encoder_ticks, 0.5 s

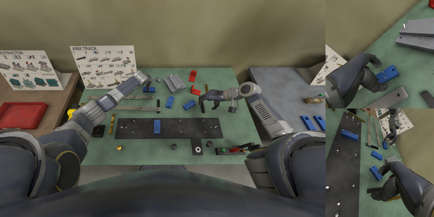R joints 79 53 -93 89 83 -64 -57, 443 -269 132, 0 0 -100, 50 87 0, 63, tips 15 8 124, 23 86 125, 6 85 125, -10 40 66, -21 39 59. L joints 16 50 -71 48 24 -44 41, 651 104 54, 0 0 -100, -100 5 0, 60, tips 15 -9 124, 24 -84 126, 6 -84 125, -10 -40 66, -21 -39 59. Torso joints 754. Base. Head 0 62. Camera 98 -1 746, 47 0 -88, 0 -100 0
2949,2648,994,3056,2995,1320,1403,63,15,8,124,23,86,125,6,85,125,-10,40,66,-21,39,59,2227,2611,1241,2595,2322,1544,2511,60,15,-9,124,24,-84,126,6,-84,125,-10,-40,66,-21,-39,59,754,0,0,2048,2048,2754

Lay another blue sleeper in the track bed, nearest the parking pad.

2950,2648,994,3057,2994,1320,1403,63,15,8,124,24,86,125,6,85,125,-10,40,65,-21,39,59,2181,2600,1251,2497,2317,1615,2511,60,15,-9,124,24,-84,126,6,-84,125,-10,-40,65,-21,-39,60,754,0,0,2048,2048,2753
